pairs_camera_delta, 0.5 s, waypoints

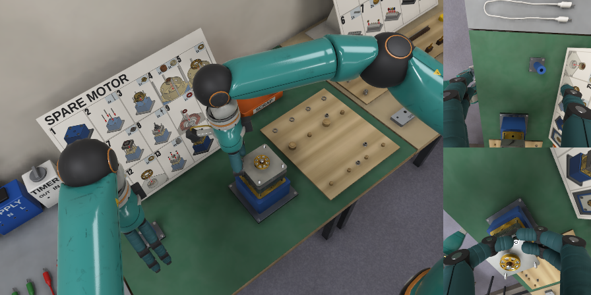R 37 28 764, 21 56 80, -10 -81 58, 6, tips 0 -13 129, 12 7 128, -12 13 131. L -149 154 651, 11 56 82, -56 -65 52, 126, tips 0 76 146, 12 -74 147, -12 -74 147. Base. Camera 778, -11 -56 -82

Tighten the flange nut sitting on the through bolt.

R: position x=+4 y=+5 z=-3 rotation rx=-12.5 ry=-32.7 rz=-47.3 grip=-6 thumb thumb_x=+0 thumb_y=+4 thumb_z=+1 index index_x=+0 index_y=-1 index_z=+3 middle middle_x=+0 middle_y=-5 middle_z=+0 | L: position x=+0 y=+1 z=+1 grip=-1 thumb thumb_x=+0 thumb_y=+0 thumb_z=+0 index index_x=+0 index_y=+0 index_z=+0 middle middle_x=+0 middle_y=+0 middle_z=+0
